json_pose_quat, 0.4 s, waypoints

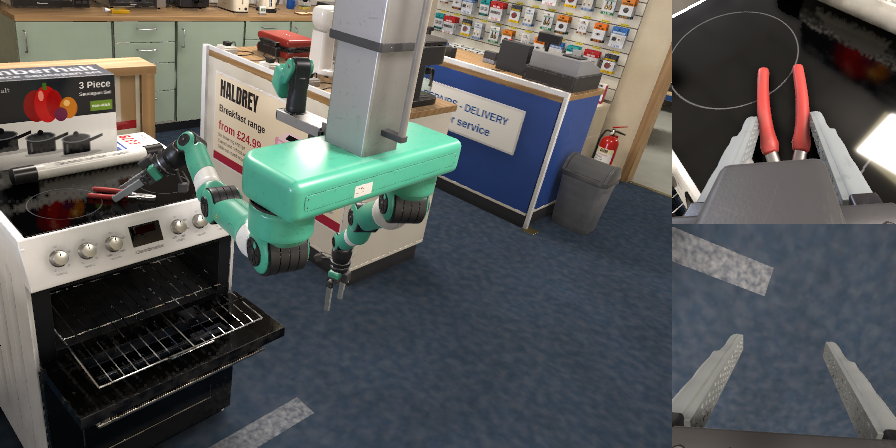R 351 -424 469, 1 -1 -100, 24 -97 1, 80. L 637 198 915, 52 56 -64, 74 -68 0, 51. Base. Camera -709 872 1623, 58 -68 -45, -71 -69 13
{"right": {"position": [0.351, -0.424, 0.469], "rotation": [0.005, 0.993, 0.121, 0.006], "gripper": 0.080}, "left": {"position": [0.637, 0.198, 0.915], "rotation": [0.170, -0.829, -0.365, -0.388], "gripper": 0.051}, "base": [0.000, 0.000, 0.000]}

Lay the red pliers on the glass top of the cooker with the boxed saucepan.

{"right": {"position": [0.351, -0.424, 0.470]}, "left": {"position": [0.637, 0.198, 0.914], "rotation": [0.167, -0.830, -0.366, -0.385], "gripper": 0.074}}
